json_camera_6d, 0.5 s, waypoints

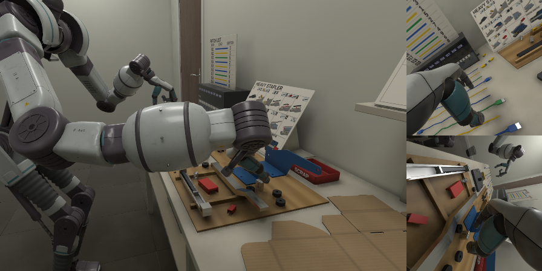R 154 108 731, 57 65 51, -46 -27 85, 26, tips 21 26 153, 22 90 154, 9 54 92. L -204 -155 1374, 0 95 30, -93 11 -34, 49, tips 21 -10 153, 21 -105 155, 9 -54 93. Camera 385, 0 -96 -30
{"right": {"position": [0.154, 0.108, 0.731], "rotation": [-0.683, 0.716, -0.143, -0.457, -0.266, 0.849], "gripper": 0.026, "thumb": [0.021, 0.026, 0.153], "index": [0.022, 0.090, 0.154], "middle": [0.009, 0.054, 0.092]}, "left": {"position": [-0.204, -0.155, 1.374], "rotation": [0.360, 0.279, -0.890, -0.933, 0.110, -0.343], "gripper": 0.049, "thumb": [0.021, -0.010, 0.153], "index": [0.021, -0.105, 0.155], "middle": [0.009, -0.054, 0.093]}}

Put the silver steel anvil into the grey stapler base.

{"right": {"position": [0.164, 0.140, 0.748], "rotation": [-0.683, 0.716, -0.143, -0.457, -0.266, 0.849], "gripper": 0.026, "thumb": [0.022, 0.026, 0.153], "index": [0.022, 0.091, 0.155], "middle": [0.009, 0.054, 0.093]}, "left": {"position": [-0.204, -0.154, 1.374], "rotation": [0.360, 0.279, -0.890, -0.933, 0.110, -0.343], "gripper": 0.049, "thumb": [0.021, -0.010, 0.153], "index": [0.021, -0.105, 0.155], "middle": [0.009, -0.054, 0.092]}}
